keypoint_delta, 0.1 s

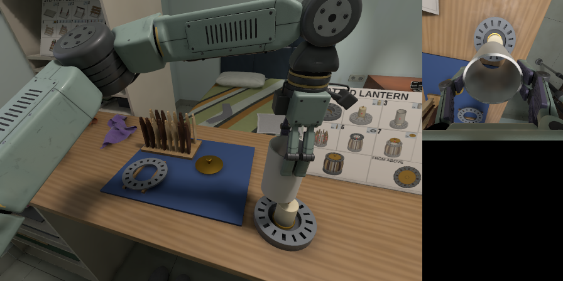R 155 259 318, -1 100 0, -8 0 -100, 81. Base. Camera 1265, -1 57 82, 100 2 0

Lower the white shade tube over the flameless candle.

R524511489502499489504499511 B500500500
